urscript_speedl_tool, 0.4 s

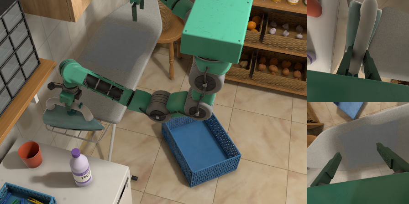R -82 1125 1606, 0 100 0, -29 0 -96, 104. L -371 1207 1018, -20 98 7, 29 0 96, 29. Base. Camera 2218, 0 76 65, 100 0 0

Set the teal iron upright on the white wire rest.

speedl(in_tool([0.000, 0.000, 0.000, 0.00, 0.00, 0.00]), a=5) # right
rq_move(0) # right
speedl(in_tool([-0.012, 0.001, 0.054, 0.00, 0.00, 0.00]), a=5) # left
rq_move(255) # left
set_base([0.000, 0.000, 0.000])
